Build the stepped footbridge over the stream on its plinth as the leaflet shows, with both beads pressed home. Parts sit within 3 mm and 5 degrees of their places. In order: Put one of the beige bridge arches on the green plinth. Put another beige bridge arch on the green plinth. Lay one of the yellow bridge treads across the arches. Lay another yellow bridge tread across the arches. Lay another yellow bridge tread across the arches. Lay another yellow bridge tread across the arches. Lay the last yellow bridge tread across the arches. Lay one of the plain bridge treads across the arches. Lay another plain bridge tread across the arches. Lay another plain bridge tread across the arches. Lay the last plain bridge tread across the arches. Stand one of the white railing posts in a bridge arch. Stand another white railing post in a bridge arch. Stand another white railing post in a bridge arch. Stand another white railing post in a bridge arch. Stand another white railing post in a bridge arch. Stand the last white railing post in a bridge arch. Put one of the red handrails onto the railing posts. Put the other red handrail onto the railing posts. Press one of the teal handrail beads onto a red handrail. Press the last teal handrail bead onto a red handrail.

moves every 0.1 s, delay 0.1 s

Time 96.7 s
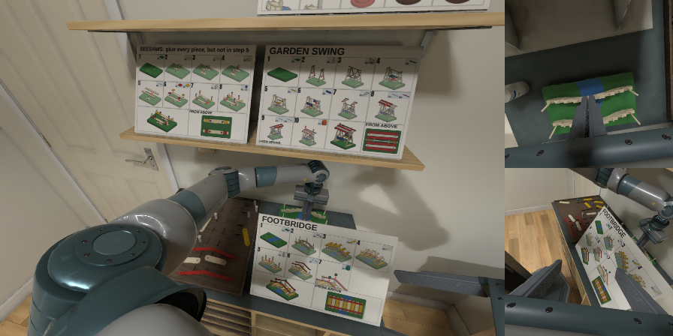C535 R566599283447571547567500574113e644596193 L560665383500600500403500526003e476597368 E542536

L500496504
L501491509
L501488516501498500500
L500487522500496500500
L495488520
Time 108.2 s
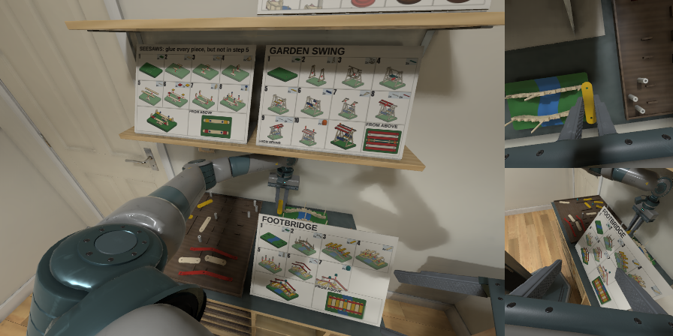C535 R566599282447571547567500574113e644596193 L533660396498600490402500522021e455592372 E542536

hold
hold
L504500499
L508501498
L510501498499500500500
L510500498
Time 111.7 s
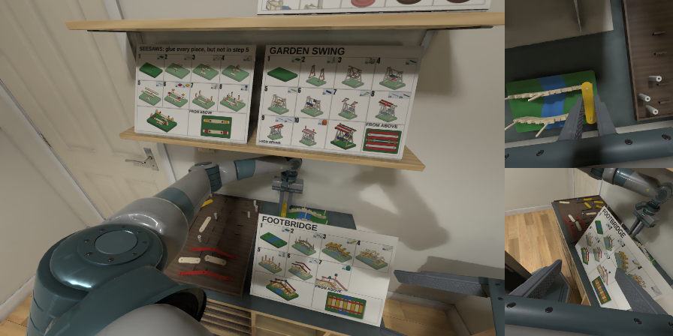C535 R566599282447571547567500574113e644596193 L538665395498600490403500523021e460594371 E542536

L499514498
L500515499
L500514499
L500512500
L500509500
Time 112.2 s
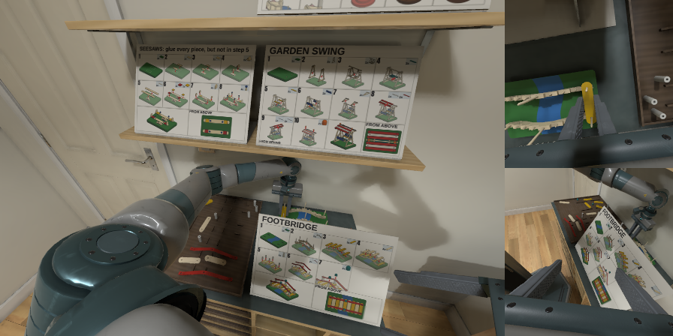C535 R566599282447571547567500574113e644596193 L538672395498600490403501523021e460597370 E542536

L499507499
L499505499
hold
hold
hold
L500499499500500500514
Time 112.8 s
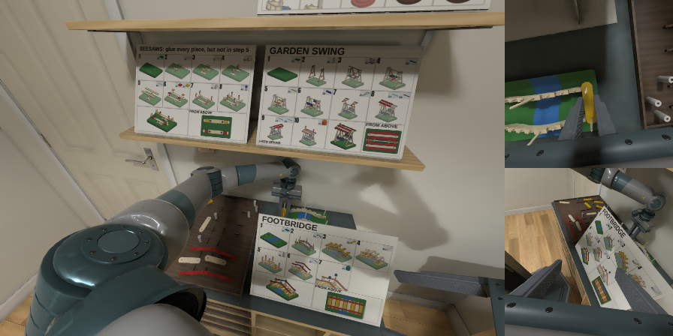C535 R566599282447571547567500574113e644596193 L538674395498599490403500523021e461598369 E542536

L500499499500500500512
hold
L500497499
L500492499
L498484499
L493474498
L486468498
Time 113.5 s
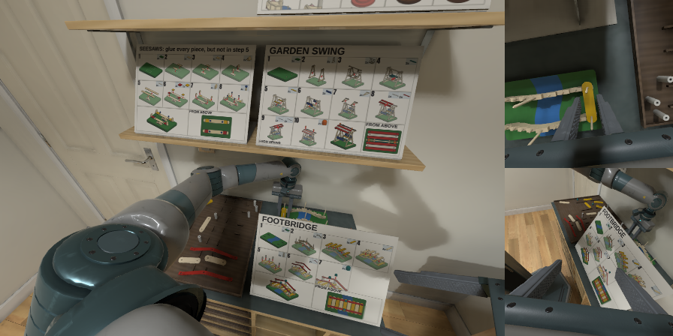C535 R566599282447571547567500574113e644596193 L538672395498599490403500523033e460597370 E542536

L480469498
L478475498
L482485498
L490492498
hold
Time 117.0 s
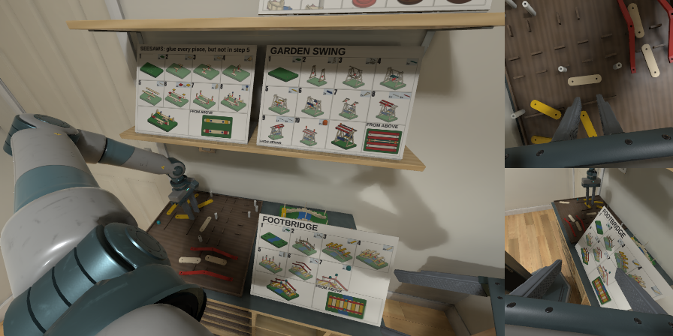C535 R566599283447571547567500574113e645596193 L429667392514599496477499403033e379543345 E542536

L464507517501484500500
L472508514501488500500
L479507511501491501500
L487505507
L493502503
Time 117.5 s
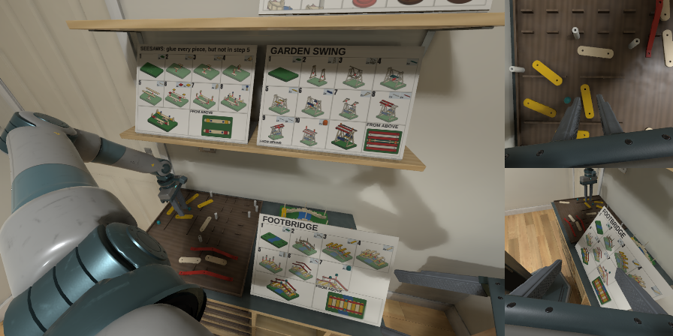C535 R566599283447571547567500574113e645596193 L416670399514599499495500400033e379543344 E542536

L497500500500499500500
hold
hold
hold
L500507499
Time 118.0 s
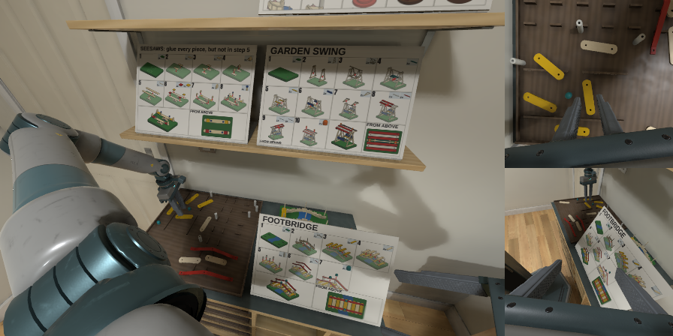C535 R566599283447571547567500574113e645596193 L415671400514599499497500400033e379544345 E542536

L500515499
L501520498
L501520499
L501516499
L500513499
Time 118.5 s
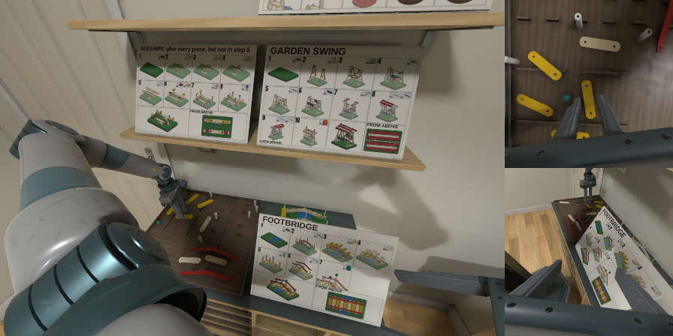C535 R566599283447571547567500574113e645596193 L415677400514599499497499400033e380548346 E542536

L500509499
L500506499
L500503499
hold
hold
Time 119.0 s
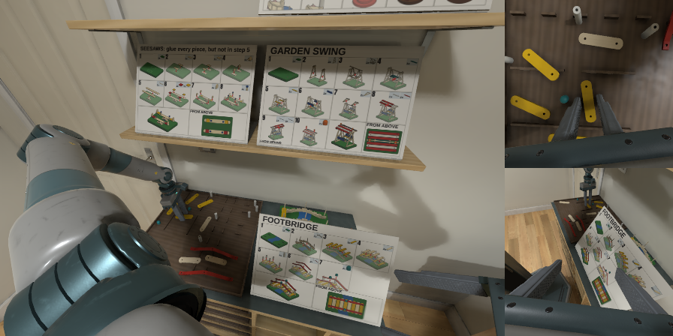C535 R566599283447571547567500574113e645596193 L415681400514599499497500400033e381551347 E542536

hold
L501499499501500500494
hold
L500499499500500500494
hold
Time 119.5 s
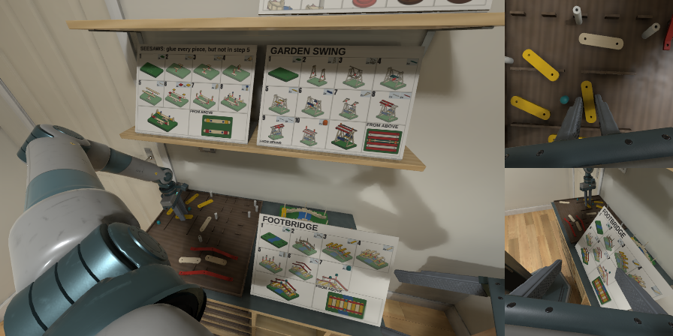C535 R566599283447571547567500574113e645596193 L415681400514599500497500400022e381551347 E542536

L500498499500500500494
hold
hold
hold
L499489498
L501479497
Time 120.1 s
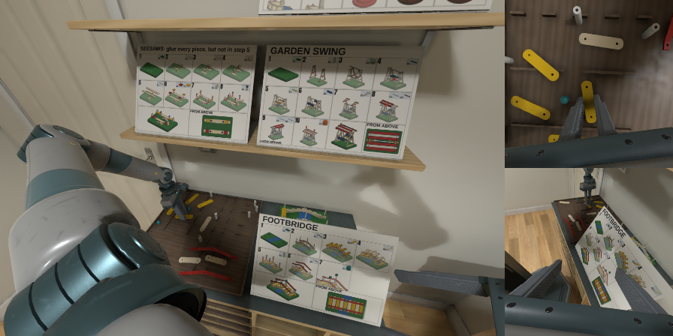C535 R566599283447571547567500574113e645596193 L415680400514599500497500400021e381551347 E542536

L508469492500497500500
L518464486500493500500
L531466478500487500500
L542470473500483500500
L550479472500479500500e499491497
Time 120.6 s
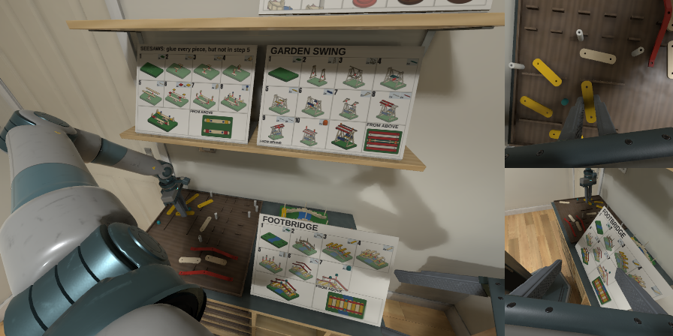C535 R567599283447571547567500574113e645596193 L423668394514599502509501400021e379540344 E542536

L553486473499478500500
L552492478499476499500
L550494482500476499500
L548496485500476499500
L547496486500476499500
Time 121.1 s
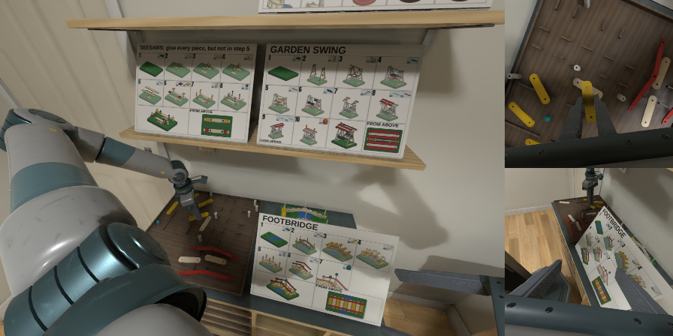C535 R566598283447571547567500574113e645596194 L441664386513599505537500407021e380541344 E542536

L546497486500476500500
L546497486500476500500
L546497487501476500500
L546497487501475500500
L547496489501475500500
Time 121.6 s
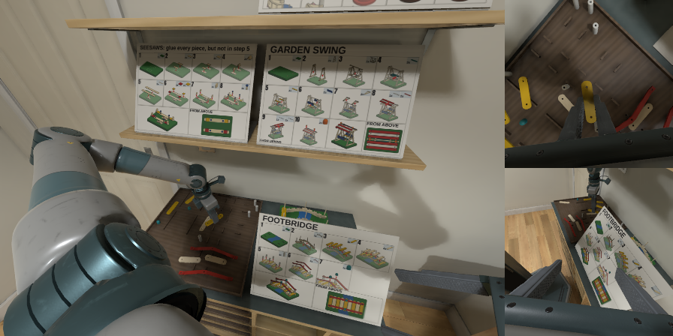C535 R566598283447571547567500574113e645596194 L460663381510599509565500424021e383553348 E542536

L549496491500476500500
L551496495500476500500e532551518
L554496497500476499500
L556496501500476500500
L557496502500476500500
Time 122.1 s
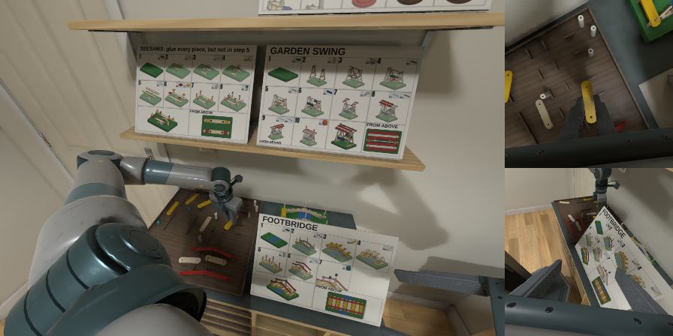C535 R566599283447571547567500574113e645596193 L482663378507599512588499453021e396577356 E542536

L560496501500479500500
L562496498501482500500
L565496495501487500500
L567496492501491500500
L567495489
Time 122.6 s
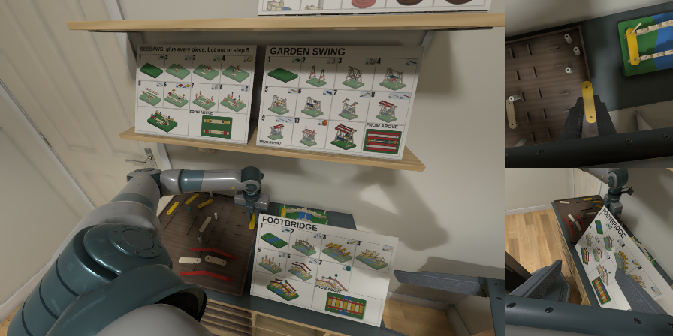C535 R566599283447571547567500574113e644596193 L504662378504599513597499475021e414593361 E542536

L566495487
L561495487
L554496488
L544497490
L535498492
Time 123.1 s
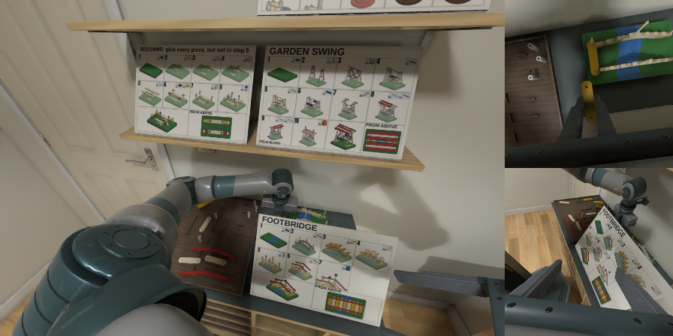C535 R566599283447571547567500574113e644596193 L531661373503599513597500477021e444605365 E542536

L522498495
L511499497
hold
hold
hold
hold
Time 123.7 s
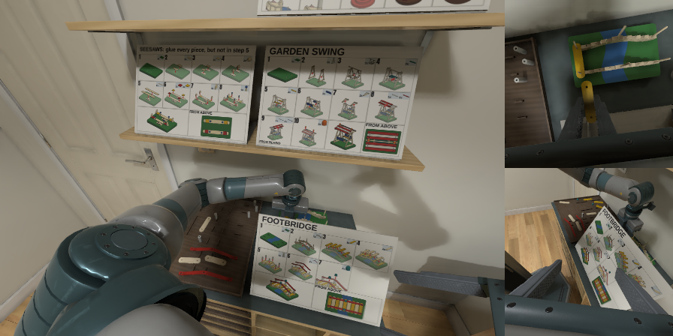C535 R566599283447571547567500574113e644596193 L536661372504599513597500477021e450607364 E542536

Le501493505
Le500485509
Le499477513
Le499473514
Le500471514
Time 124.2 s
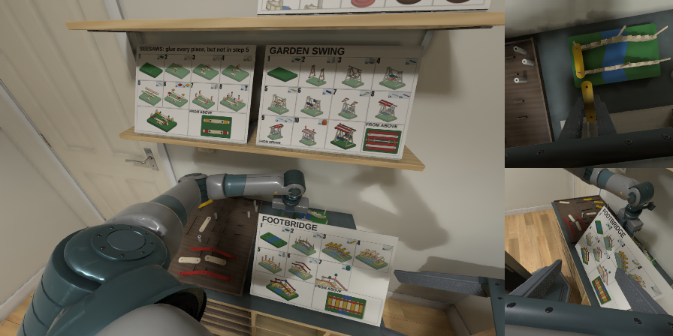C535 R566599283447571547567500574113e644596193 L536660372503599514597500477021e450601368 E542536

Le500475512
hold
hold
hold
hold
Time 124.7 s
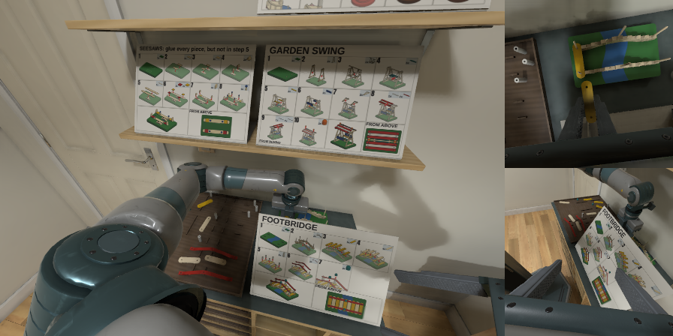C535 R566599283447571547567500574113e644596193 L536660372504599513597500477021e449594371 E542536

L501499499
L509499498
L520498496
L535497493
L548497491500499500500
L559498488
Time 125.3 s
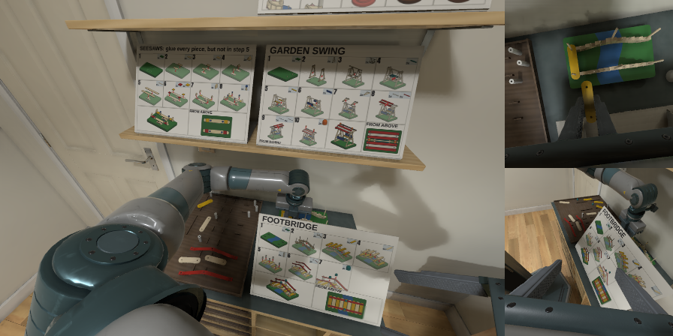C535 R566599283447571547567500574113e644596193 L544660371503599513597500477021e459596370 E542536

L565499488
L567499493
L565498503
L558497517
L548497529
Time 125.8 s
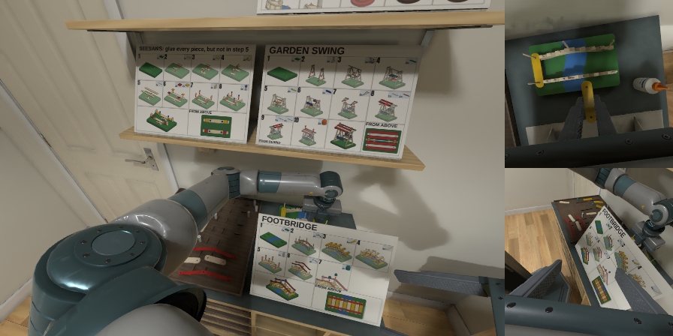C535 R566599283447571547567500574113e644596193 L567660369503599513598500478021e480597367 E542536

L536497534
L525497534
L516498528
L511499523
L508499517
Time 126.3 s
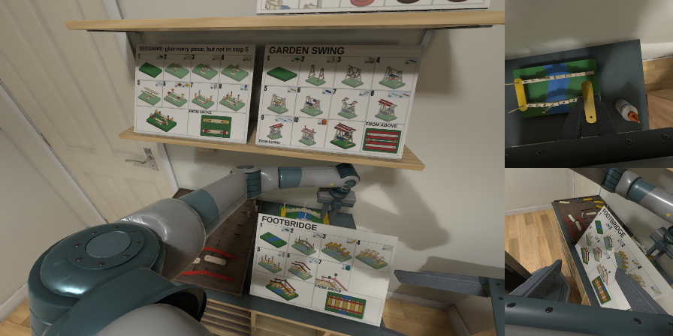C535 R566599282447571547567500574113e644596193 L582659380503599513598500478021e495593364 E542536

L506499513
L504499508
hold
hold
hold
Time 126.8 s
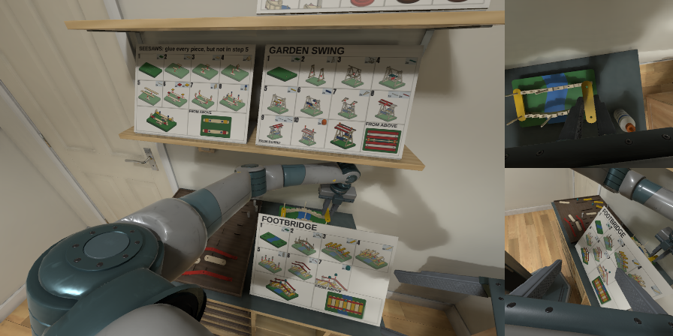C535 R566599282447571547567500574113e644596193 L585659385503599513598500478021e498591364 E542536

hold
hold
hold
L498499500
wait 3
L499500500
L499502500
L500503500
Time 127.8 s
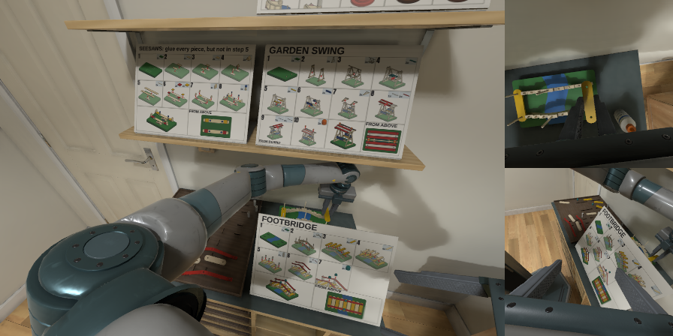C535 R566599282447571547567500574113e644596193 L585659386503599513598500478021e498591364 E542536

hold
L500501500
hold
hold
hold
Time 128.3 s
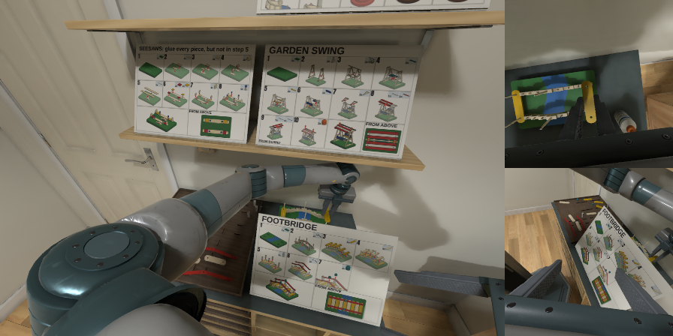C535 R566599282447571547567500574113e644596193 L585661386503599513598500478021e498592363 E542536

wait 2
L499500500
L499501500
L499502500
L499502499
L499502499
L499502499
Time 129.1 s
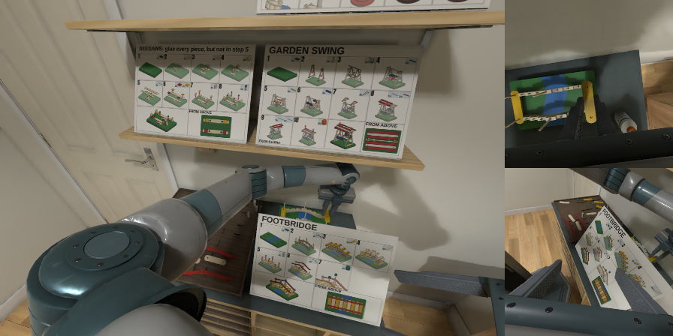C535 R566599282447571547567500574113e644596193 L585661386503599513598500478021e498592363 E542536

hold
hold
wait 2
L499501500
L499504500
L498507500
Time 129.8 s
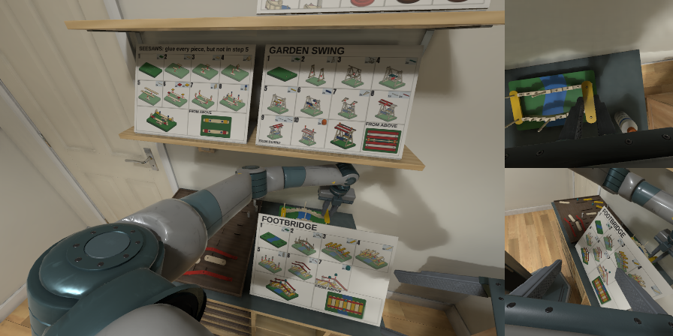C535 R566599282447571547567500574113e644596193 L585662386503599513598500478021e498592363 E542536

L498509499
L498511499
L499513499
L499514500501500499500
L499514500
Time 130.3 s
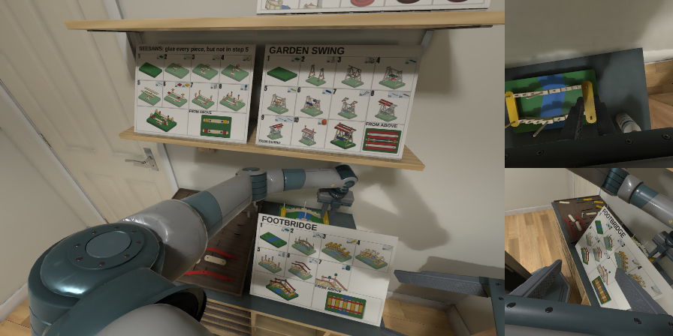C535 R566599282447571547567500574113e644596193 L585666386503599513598500478021e499594362 E542536

L499513500
L499512500
L499510499
L499507499
L499505499
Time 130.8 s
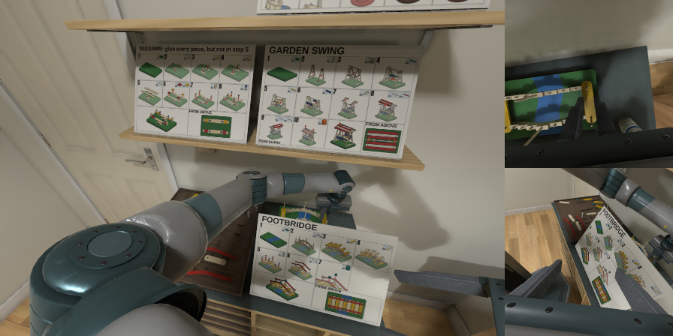C535 R566599282447571547567500574113e644596193 L585672386504599514598499478021e499597361 E542536

L499503500
hold
hold
hold
L499498500500500500514
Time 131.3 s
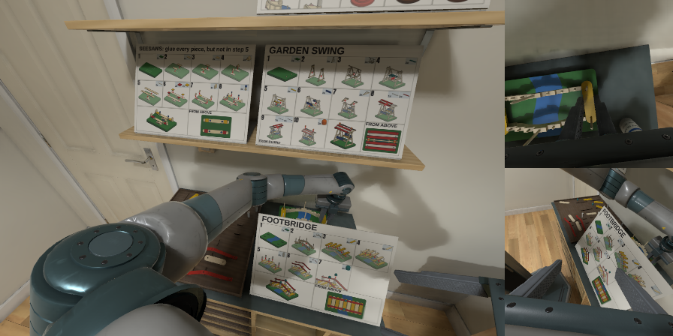C535 R566599282447571547567500574113e644596193 L585674386504599514598499478021e499597360 E542536

L499498499500500500512
hold
L499497499
L499489499
L498480500
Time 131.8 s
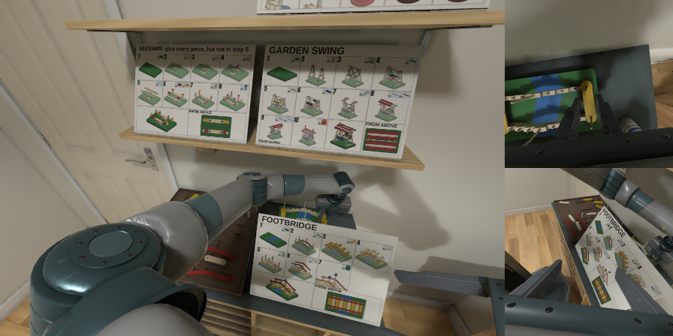C535 R566599282447571547567500574113e644596193 L585673386504599514598499478033e499597360 E542536

L491468501
L482463503
L473466505
L470474507
L476485505
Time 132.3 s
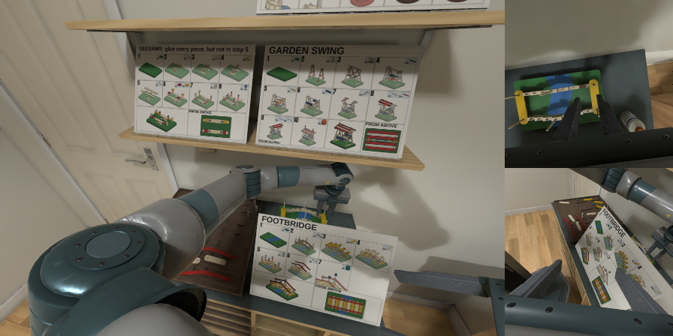C535 R566599282447571547567500574113e644596193 L580661387504599514598499478033e494593365 E542536

L486493503
hold
hold
L499499499
hold
